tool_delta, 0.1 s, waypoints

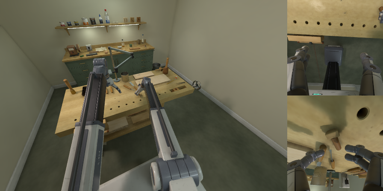R -59 731 823, -35 88 31, -57 6 -82, 47, tips 0 -34 135, 12 30 130, -12 30 130. L -256 500 544, 0 100 0, 92 0 39, 126, tips 0 75 145, 12 -74 147, -12 -74 147. Camera 771, 0 69 73, 100 0 0

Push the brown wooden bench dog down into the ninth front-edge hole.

R506502511500500500493t500502496i500498500m500498501 L500500500500500500500
